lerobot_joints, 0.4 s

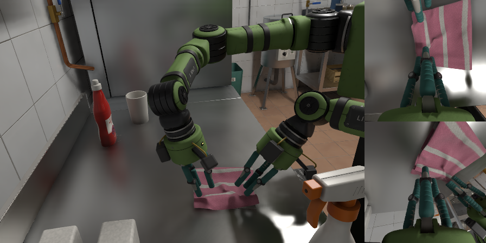R joints 88 52 -98 76 -74 84 -79, 505 -303 52, -15 21 -97, -97 -20 11, 28. L joints 73 -6 -93 90 44 -67 73, 439 -225 43, 41 -43 -81, -55 -82 16, 20. Torso joints 720. Camera 888 3 476, -65 -60 -46, -65 76 -7
{"right_j1.pos": 88.1, "right_j2.pos": 52.4, "right_j3.pos": -97.9, "right_j4.pos": 76.1, "right_j5.pos": -74.1, "right_j6.pos": 83.8, "right_j7.pos": -79.1, "right_grip.pos": 27, "left_j1.pos": 73.4, "left_j2.pos": -6.4, "left_j3.pos": -93.3, "left_j4.pos": 90.2, "left_j5.pos": 43.5, "left_j6.pos": -67.2, "left_j7.pos": 73.0, "left_grip.pos": 20, "t1.pos": 720.3}

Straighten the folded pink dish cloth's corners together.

{"right_j1.pos": 89.5, "right_j2.pos": 51.4, "right_j3.pos": -97.9, "right_j4.pos": 75.1, "right_j5.pos": -73.8, "right_j6.pos": 86.5, "right_j7.pos": -78.3, "right_grip.pos": 27, "left_j1.pos": 72.4, "left_j2.pos": -7.1, "left_j3.pos": -95.5, "left_j4.pos": 89.5, "left_j5.pos": 41.9, "left_j6.pos": -66.1, "left_j7.pos": 74.6, "left_grip.pos": 20, "t1.pos": 721.1}
